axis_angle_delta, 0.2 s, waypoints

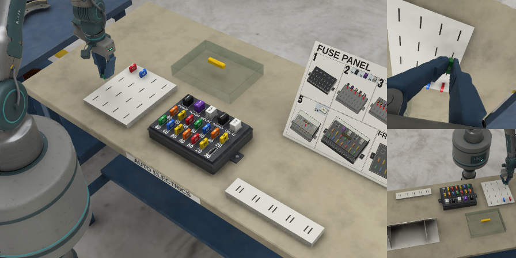R 502 81 86, 0 0 -100, 17 98 0, 8. Base. Camera -552 -984 1221, 59 41 -70, 50 -86 -8

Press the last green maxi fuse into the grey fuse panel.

position: -1.1 -3.9 2.8; rotation: -0.03 0.50 -0.87 0.6; gripper: 0.0
base: 0.1 -0.1 0.0
